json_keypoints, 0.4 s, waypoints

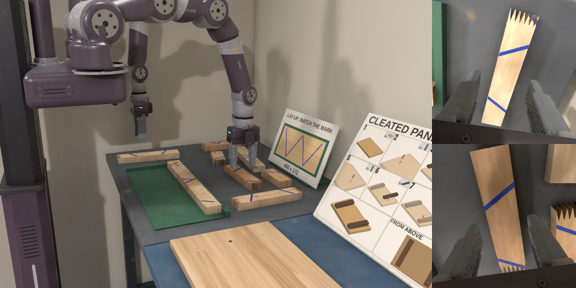R 491 -84 55, 0 0 -100, 100 4 0, 58. L 226 228 102, 0 0 -100, 0 100 0, 58. Base. Camera -40 -1182 477, 36 89 -28, 93 -37 0
{"right": {"points": [491.5, -83.4, 175.3, 452.4, -85.6, 55.4, 529.8, -82.4, 55.2]}, "left": {"points": [226.0, 228.5, 221.5, 226.2, 266.8, 101.4, 225.9, 189.3, 101.7]}, "base": [0.0, 0.0, 0.000]}

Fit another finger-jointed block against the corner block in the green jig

{"right": {"points": [490.7, -83.7, 135.9, 472.1, -84.7, 15.9, 509.6, -83.4, 16.0]}, "left": {"points": [226.0, 228.0, 221.7, 225.7, 266.3, 101.6, 225.6, 188.7, 101.9]}, "base": [0.3, 0.0, 0.000]}
